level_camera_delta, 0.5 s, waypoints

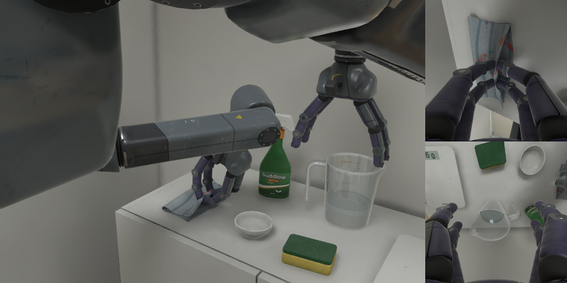R 270 294 792, 0 100 0, -81 0 59, 151, tips 22 -87 176, 22 87 176, -22 87 176, -22 -87 176. L -5 459 898, -34 91 25, 73 43 -53, 0, tips 23 7 176, 22 -8 178, -22 -8 178, -22 10 176. Camera 1290, 0 34 94, 100 -1 0

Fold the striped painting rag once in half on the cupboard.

R500500500 L500500500499500499501t499468481i500549466m500546468r500456470
